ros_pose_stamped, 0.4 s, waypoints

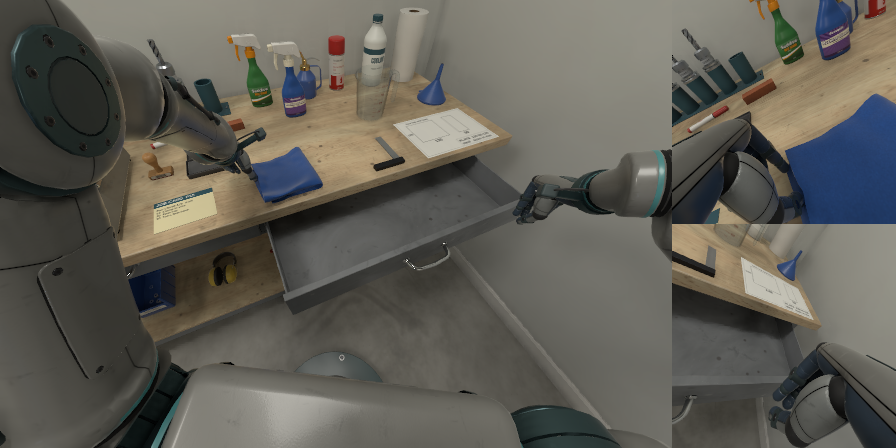R 458 -357 230, 0 -1 -100, 98 -18 0, 5, tips 15 38 122, 21 58 122, 4 58 123, -12 58 120, -27 60 108. L 583 292 181, 13 -17 -98, -81 -59 0, 10, tips 15 -27 122, 15 -68 123, 6 -36 87, -9 -32 78, -19 -32 70. Camera 123 7 609, 58 6 -81, 10 -100 0
right_pose: {position: {x: 0.4579, y: -0.3568, z: 0.2300}, orientation: {x: 0.768, y: 0.640, z: -0.005, w: 0.005}}
right_gripper: {position: 0.0051}
right_thumb: {thumb_x: 0.0149, thumb_y: 0.0376, thumb_z: 0.1218}
right_index: {index_x: 0.0207, index_y: 0.0576, index_z: 0.1217}
right_middle: {middle_x: 0.0041, middle_y: 0.0577, middle_z: 0.1229}
right_ring: {ring_x: -0.0125, ring_y: 0.0580, ring_z: 0.1199}
right_little: {little_x: -0.0274, little_y: 0.0597, little_z: 0.1078}
left_pose: {position: {x: 0.5827, y: 0.2917, z: 0.1809}, orientation: {x: 0.886, y: -0.451, z: 0.095, w: 0.048}}
left_gripper: {position: 0.0098}
left_thumb: {thumb_x: 0.0152, thumb_y: -0.0272, thumb_z: 0.1221}
left_index: {index_x: 0.0149, index_y: -0.0680, index_z: 0.1228}
left_middle: {middle_x: 0.0060, middle_y: -0.0360, middle_z: 0.0871}
left_ring: {ring_x: -0.0086, ring_y: -0.0317, ring_z: 0.0780}
left_little: {little_x: -0.0185, little_y: -0.0320, little_z: 0.0703}

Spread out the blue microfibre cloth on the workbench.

right_pose: {position: {x: 0.4577, y: -0.3570, z: 0.2300}, orientation: {x: 0.768, y: 0.640, z: -0.005, w: 0.005}}
right_thumb: {thumb_x: 0.0152, thumb_y: 0.0380, thumb_z: 0.1222}
right_index: {index_x: 0.0207, index_y: 0.0575, index_z: 0.1221}
right_ring: {ring_x: -0.0125, ring_y: 0.0579, ring_z: 0.1199}
left_pose: {position: {x: 0.5858, y: 0.2832, z: 0.1901}, orientation: {x: 0.887, y: -0.450, z: 0.096, w: 0.046}}
left_thumb: {thumb_x: 0.0150, thumb_y: -0.0266, thumb_z: 0.1221}
left_index: {index_x: 0.0153, index_y: -0.0685, index_z: 0.1229}
left_middle: {middle_x: 0.0064, middle_y: -0.0360, middle_z: 0.0870}
left_ring: {ring_x: -0.0087, ring_y: -0.0311, ring_z: 0.0769}
left_little: {little_x: -0.0181, little_y: -0.0321, little_z: 0.0706}
